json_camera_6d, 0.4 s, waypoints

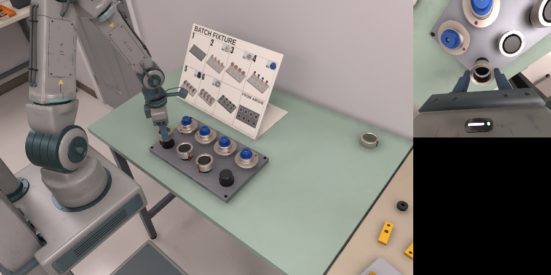R -141 -23 1172, 11 72 68, 16 67 -73, 55. Base. Camera 850, -12 -72 -68
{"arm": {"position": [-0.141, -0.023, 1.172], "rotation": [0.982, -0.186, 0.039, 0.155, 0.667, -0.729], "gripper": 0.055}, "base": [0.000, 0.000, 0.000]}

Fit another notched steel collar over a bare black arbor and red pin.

{"arm": {"position": [-0.139, -0.010, 1.184], "rotation": [0.981, -0.190, 0.044, 0.162, 0.665, -0.729], "gripper": 0.045}, "base": [0.000, 0.000, 0.000]}
